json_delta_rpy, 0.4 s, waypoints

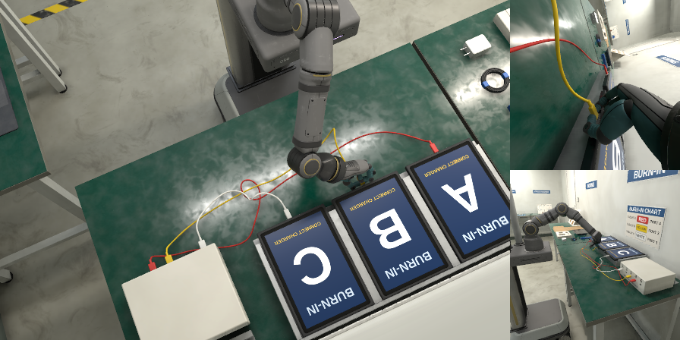R 579 -13 818, 44 15 -88, -1 99 17, 0, tips 16 30 89, 16 46 91, 5 38 53. Base. Camera 868 -346 2081, -33 8 -94, 40 91 -7

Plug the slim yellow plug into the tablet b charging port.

{"arm": {"position": {"x": -1.1, "y": 0.7, "z": 0.8}, "rotation": {"roll": 0.1, "pitch": 0.0, "yaw": -0.1}, "thumb": {"thumb_x": 0.6, "thumb_y": 8.8, "thumb_z": -3.9}, "index": {"index_x": 1.9, "index_y": -8.5, "index_z": -5.1}, "middle": {"middle_x": 0.0, "middle_y": 0.0, "middle_z": 0.1}}, "base": {"forward": -0.1, "left": -0.1, "turn_left": 0.0}}
